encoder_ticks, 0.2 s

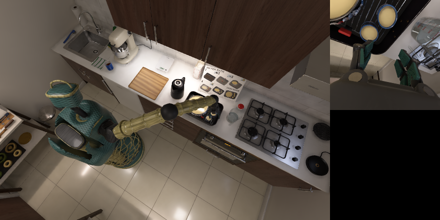R joints 136 39 -12 70 -47 -55 -33, 726 -838 153, -9 -36 -93, 39 -87 30, 68. Torso joints 693. Base. Camera 48 -779 1544, 31 24 -92, 55 -83 -3
3594,2494,1909,2846,1517,1418,1667,68,693,0,0,2048

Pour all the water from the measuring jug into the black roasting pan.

3578,2458,1888,2858,1455,1434,1603,68,693,0,0,2048
